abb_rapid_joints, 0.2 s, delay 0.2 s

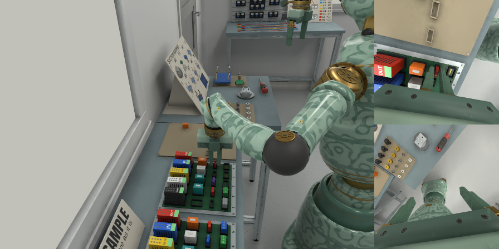R joints 142 35 -92 111 -94 120 -143, 393 -122 304, 0 0 -100, 0 -100 0, 110. L joints 126 100 -121 124 115 -103 4, 349 456 27, 0 -1 -100, -80 -60 0, 14. Torso joints 235. Base. Camera -103 999 621, 62 -58 -53, -71 -70 -6
T_ROB_R: MoveAbsJ [141.7,34.6,-92.0,110.6,-93.6,120.2,-143.1], vmax, fine, tool0;
T_ROB_R: g_MoveTo 110.0;
T_ROB_L: MoveAbsJ [126.2,99.8,-121.3,123.7,115.0,-103.4,4.2], vmax, fine, tool0;
T_ROB_L: g_MoveTo 13.7;
Set_torso [235.3];
Set_base [0.0,0.0,0.0];

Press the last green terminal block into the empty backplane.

T_ROB_R: MoveAbsJ [141.6,34.6,-92.1,110.6,-93.6,120.1,-143.2], vmax, fine, tool0;
T_ROB_L: MoveAbsJ [126.4,93.6,-115.6,122.4,122.5,-108.4,7.3], vmax, fine, tool0;
T_ROB_L: g_MoveTo 32.7;
